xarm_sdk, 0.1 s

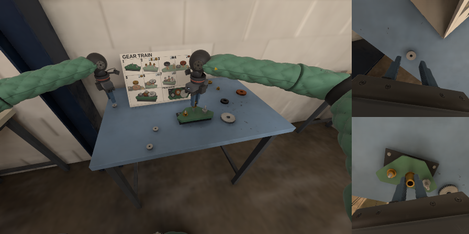R 691 -71 97, 0 0 -100, 69 -72 0, 19. L 762 409 59, 0 0 -100, -71 -71 0, 44. Camera 146 6 497, 73 3 -68, 4 -100 0
right.set_servo_cartesian([691.5, -70.8, 97.1, 179.9, -0.2, 43.9])
right.set_gripper_position(146)
left.set_servo_cartesian([762.5, 409.0, 59.0, -179.9, -0.1, -45.0])
left.set_gripper_position(343)

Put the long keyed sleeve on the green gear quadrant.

right.set_servo_cartesian([691.5, -70.6, 91.6, 179.9, -0.2, 43.9])
right.set_gripper_position(0)
left.set_servo_cartesian([762.5, 409.0, 58.9, -179.9, 0.0, -45.0])
